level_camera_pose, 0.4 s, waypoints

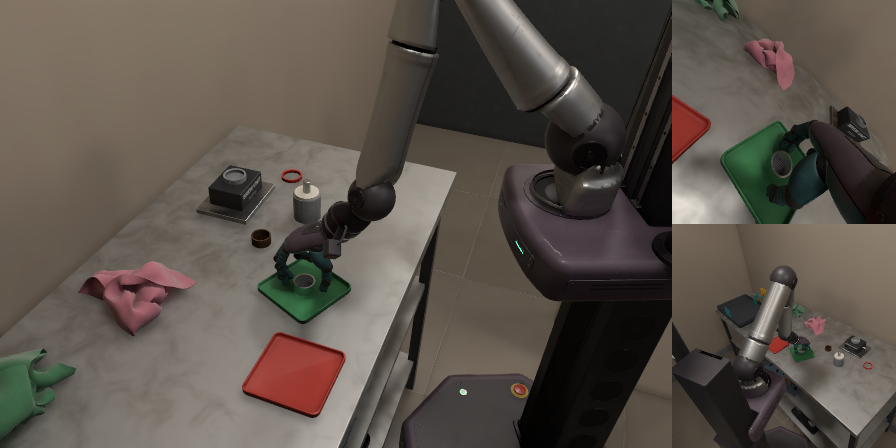R -44 741 789, 1 100 0, -93 1 36, 56, tips 15 11 124, 23 82 125, 7 82 126, -10 40 66, -22 39 60. Base. Camera 766, 1 61 79, 100 -2 0
R489685447501600500407501536056t500500500i500500500m500500500r500500500l500500500 B500500500

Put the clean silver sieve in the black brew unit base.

R489685447501600500407501536045t500505500i500494500m500495500
